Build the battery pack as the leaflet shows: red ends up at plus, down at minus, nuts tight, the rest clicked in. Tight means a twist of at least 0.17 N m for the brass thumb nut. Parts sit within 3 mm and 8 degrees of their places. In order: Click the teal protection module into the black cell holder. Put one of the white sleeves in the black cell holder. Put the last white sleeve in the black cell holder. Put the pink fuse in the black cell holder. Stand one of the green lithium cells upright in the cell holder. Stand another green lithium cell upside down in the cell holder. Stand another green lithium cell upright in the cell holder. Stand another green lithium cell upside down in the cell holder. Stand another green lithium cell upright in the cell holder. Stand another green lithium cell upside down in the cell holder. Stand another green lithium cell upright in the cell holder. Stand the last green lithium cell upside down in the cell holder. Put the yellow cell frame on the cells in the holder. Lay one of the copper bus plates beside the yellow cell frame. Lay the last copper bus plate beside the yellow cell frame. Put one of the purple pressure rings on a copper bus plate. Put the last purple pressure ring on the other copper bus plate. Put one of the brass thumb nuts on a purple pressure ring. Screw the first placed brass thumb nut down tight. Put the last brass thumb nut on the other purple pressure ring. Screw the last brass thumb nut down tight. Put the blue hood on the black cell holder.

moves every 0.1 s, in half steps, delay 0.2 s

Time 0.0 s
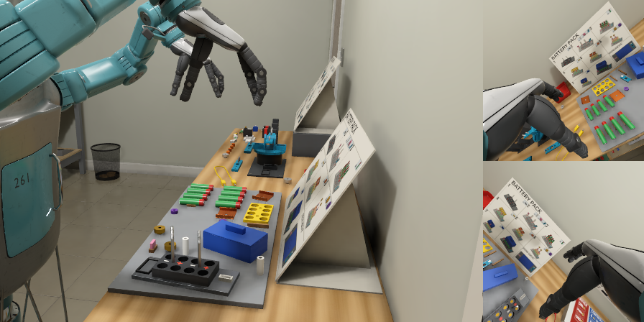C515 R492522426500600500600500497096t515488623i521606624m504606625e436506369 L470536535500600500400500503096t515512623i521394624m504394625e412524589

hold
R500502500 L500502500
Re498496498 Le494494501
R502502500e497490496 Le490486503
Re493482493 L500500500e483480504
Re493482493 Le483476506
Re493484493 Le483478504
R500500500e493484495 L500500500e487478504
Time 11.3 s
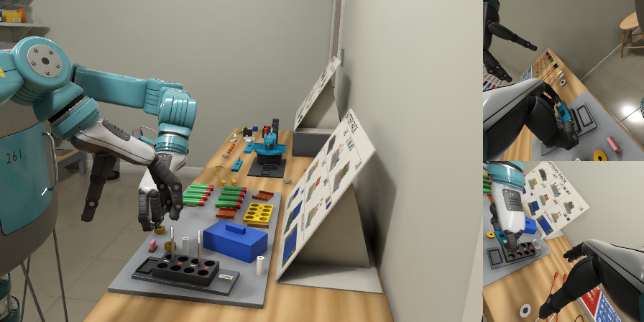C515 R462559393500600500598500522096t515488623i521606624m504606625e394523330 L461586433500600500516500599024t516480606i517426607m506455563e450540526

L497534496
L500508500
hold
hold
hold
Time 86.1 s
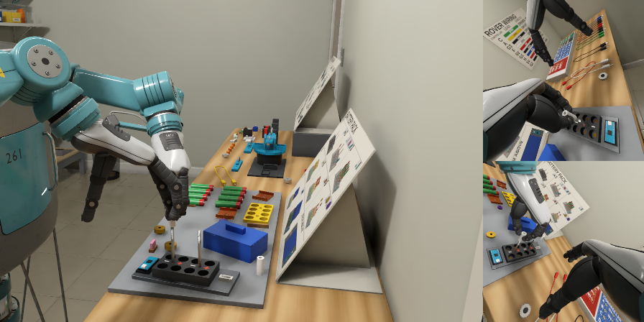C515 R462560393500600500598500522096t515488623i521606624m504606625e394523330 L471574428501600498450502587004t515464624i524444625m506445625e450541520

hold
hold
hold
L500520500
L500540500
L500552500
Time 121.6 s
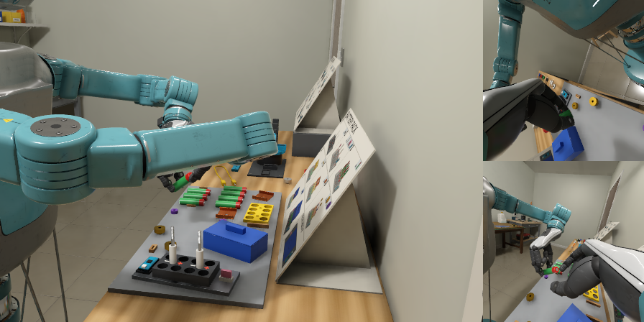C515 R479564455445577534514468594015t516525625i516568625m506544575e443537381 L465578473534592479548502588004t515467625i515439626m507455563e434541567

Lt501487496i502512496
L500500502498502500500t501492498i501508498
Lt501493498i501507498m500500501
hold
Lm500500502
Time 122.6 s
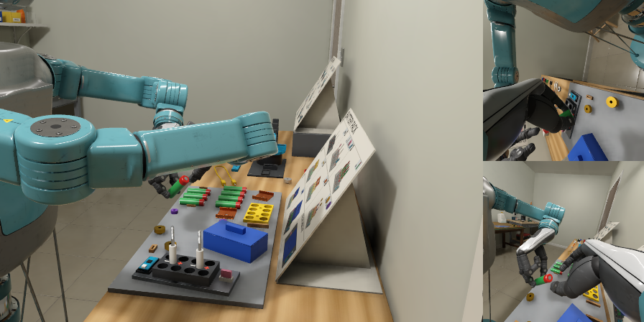C515 R479564455445577534514468594015t516525625i516568625m506544575e443537381 L464577464542587473553500585005t515467625i515439626m507455565e437541563

R473518507513504508500e483544476
R473522507511504505500e483546478
R481518506506504503500
R487516508
R489512507
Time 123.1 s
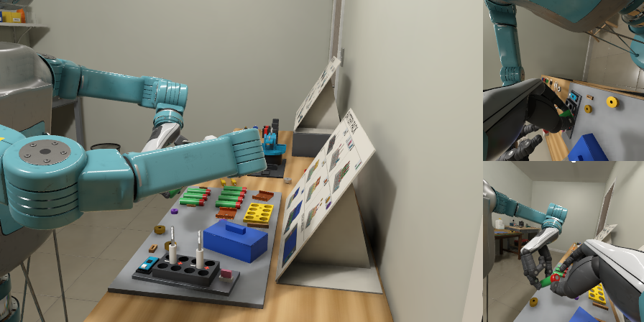C515 R475567456444572540517463591015t516525625i516568625m506544575e441544378 L464577463542587473553500585005t515467625i515439626m507455565e437541563

R493508505
hold
hold
Rt500503500i500499500
Rt500506500i500497500
hold
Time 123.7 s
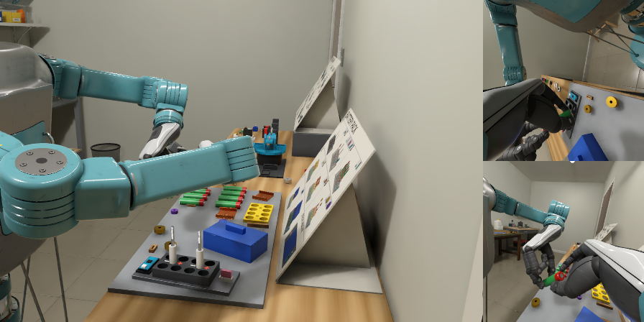C515 R473569458443572541518462591015t516526625i516568625m506544575e440546376 L464577464542587473553500585005t515467625i515439626m507455565e437541563

Rt500505500i500496500
Rt500505500i500496500
hold
Rt499500500i499500500
Rt500505498i500496499m500500499
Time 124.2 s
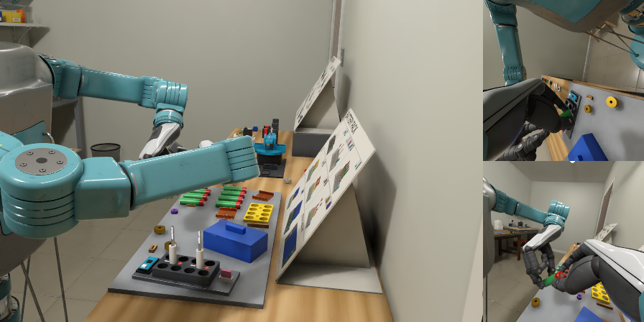C515 R473569458443572541518462591006t516533625i516564625m506544575e440546376 L464577464542587473553500585005t515467625i515439626m507455565e437541563

Rt500510496i501491497m500500497
Rt501513496i502487496
Rm500500497
Rm500500497
Rm500500497 Lt500494498i501506498
Rm500500497 Lt500498500i500502500
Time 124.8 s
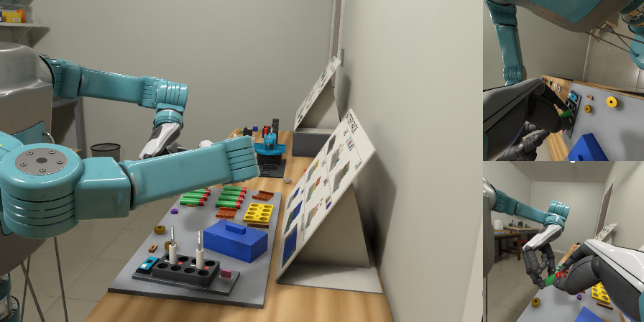C515 R473569458443572541518462591003t515534624i515562625m506544572e440546376 L464577464542587473553500585005t515467625i515439626m507455565e437541563

Rm500500497 L498498500t500501500i500499500
Lt500501500i500499500
Rm500500497 L498498502t500502500i500498500
L500498502t500502500i500497500
Rm500500497 L498494502
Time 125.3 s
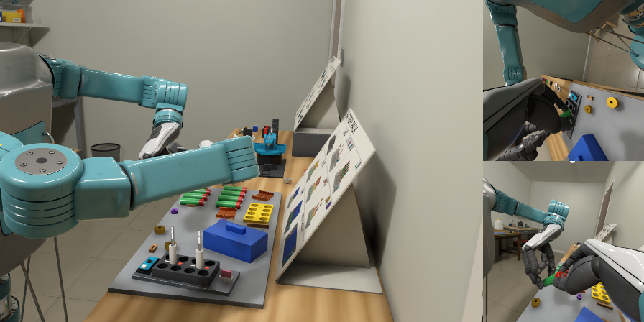C515 R473569457443572541518462591003t515534624i515562625m506544567e440546376 L464577463542587473553500585008t515469625i515437626m507455565e437541563

L487470508t500504500i500497500m500501503
L477450521502498500500t500503499m500501505
Rm500501499 L498462550503494506500m500499504
R500500498500500498500 L527490576504488515500i500500499m500499504
R508500483493500489500 L547512589506486519500m500500502
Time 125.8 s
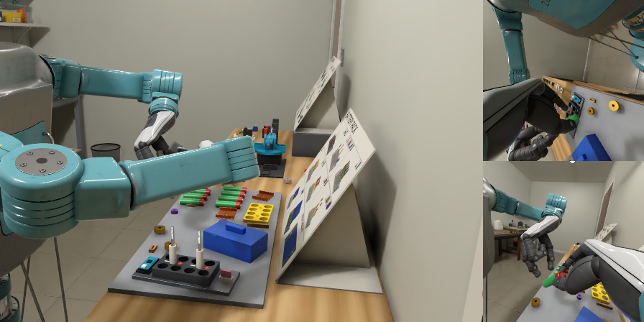C515 R473569457443572541518462591004t515534624i515562625m507544564e440546376 L461570467542587474552500585013t515473625i515433626m507456569e436538565

R516500468486498480500 L551520589506486517500i500501500m500500502
R520498456481498473500 L553524587508486517500t500499500m500500502
R520498454479498471500 L554526585508484517500
R522498454479500471500 L556528586508486517500e491496511
R522500454479500471500 L556530586506486517500m499501501e495496505
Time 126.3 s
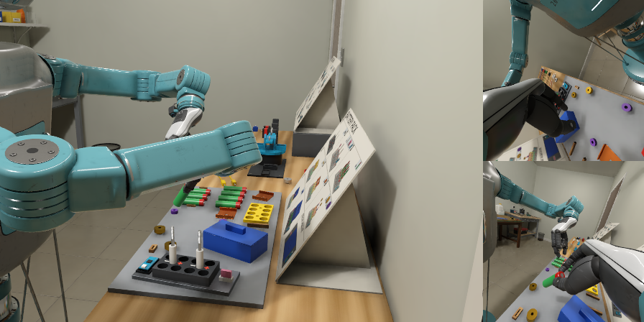C515 R476569450455583533512469594004t515534624i515562625m507545563e440542373 L473574490531594483541503591013t515473624i515434626m507455572e429538574

R522500454478498469500 L556528584506484517500
R520500456478498469500 L556530584508484517500m500501501
R520500456479498471500e491466475 L556530584508486517500
R520500454479498471500e489470474 L556530584508486517500
R520500454479500471500e487476474 L558530584508486517500
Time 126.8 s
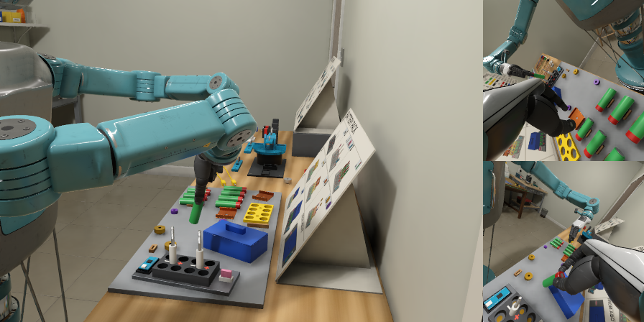C515 R483570438479597515505486599004t515534624i515562625m507545563e438535366 L487582513517598492528503596012t515472624i516434626m506456574e428538575

R519502458481500473500 L556530584508486515500
R513500473488500482500 L551530575508486513500
L546526566508488513500
L533518544507492509500
L516508518
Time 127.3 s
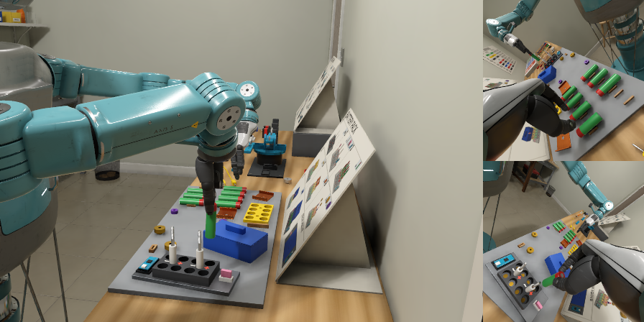C515 R488570428500600501503499600004t515534624i515562625m507545563e435529360 L500590534503600498515501599012t515472624i516434626m506457574e436539566

hold
hold
hold
L500500500500500500500
hold
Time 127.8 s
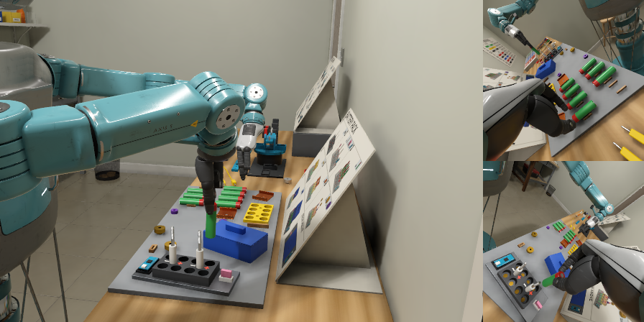C515 R488570428500600501503499600004t515534624i515562625m507545563e435529360 L503591538500600500513500599012t515472624i516434626m506457574e440538559

hold
R498504500 L500504498
R497522496502500496500 L501522492
R493542493505500493500 L500542488
R495556493505500495500 L500544488
R498558498 L501536494
R500546500 L500526500
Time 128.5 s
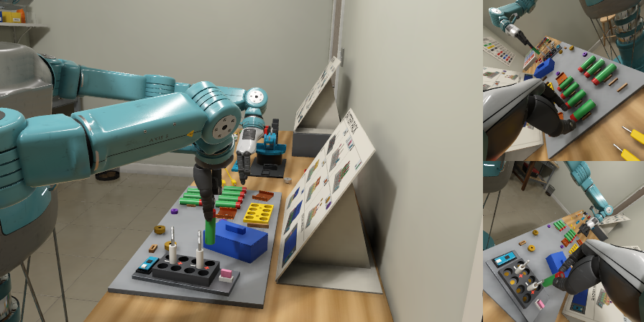C515 R487575427502600502503498600004t515534624i515562625m507545563e433532358 L503596537500600500513500599012t515472624i516434626m506457574e441540558

R500530500 L500520500
R500514500
L500502500
hold
Lt500497500i500503500
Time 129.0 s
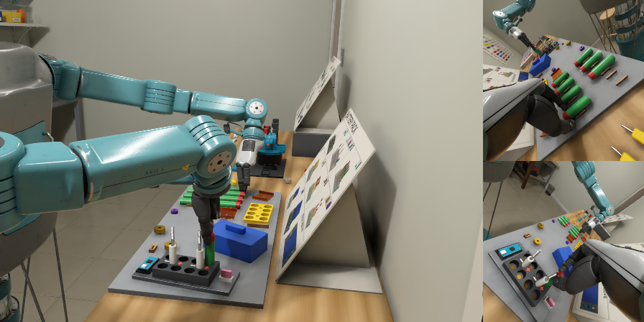C515 R487585427503600503503497600004t515534624i515562625m507545563e432537358 L503602536500600500513500599012t515472624i516434626m506457574e441543555

Lt500495500i500506500
hold
Lt500496500i500507500
Lt500501500i501507500
Lt500496499i501506498
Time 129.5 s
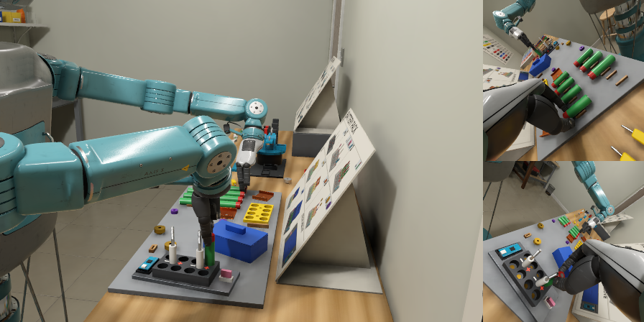C515 R487585427503600503503497600004t515534624i515562625m507545563e432537358 L503602536500600500513500599007t515469625i515438626m506457574e441543556

Lt501490497i502510496m500500497
R500500500 Lt501485495i502513494
Lm500500497
Lt501486496m500500497
Li502513496m500500497
